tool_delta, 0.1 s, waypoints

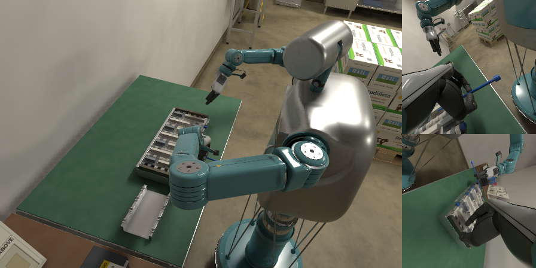R 102 787 1099, -40 91 12, -30 0 -95, 11, tips 16 29 124, 15 65 126, 6 44 74. L 83 829 771, 12 99 -4, -25 -1 -97, 0, tips 17 -35 106, 20 -51 108, 6 -45 63. Base. Camera 911, 6 67 74, 100 -8 0

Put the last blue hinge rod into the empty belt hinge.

R500500500500500501501t499500500i499500499m500500499 L510472503501500506501t501496498i500504497m500501501 B500500500
